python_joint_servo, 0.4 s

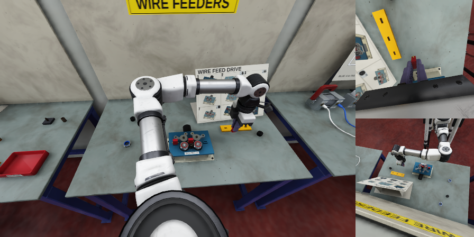R joints -16 100 89 107 81 88 0, 626 -297 118, 1 -1 -100, -100 0 -1, 11. Torso joints 605. Base. Head -4 47. Camera 250 -5 596, 68 -5 -73, -7 -100 0
arm.servo_j([-0.283, 1.742, 1.554, 1.860, 1.413, 1.530, -0.008])
arm.gripper.move(0.011)
torso.move(0.605)
base.move(0.000, 0.000, 0.000)
head.move(-0.068, 0.814)

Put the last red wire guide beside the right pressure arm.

arm.servo_j([-0.614, 1.757, 1.454, 2.141, 1.356, 1.566, 0.029])
arm.gripper.move(0.000)
torso.move(0.607)
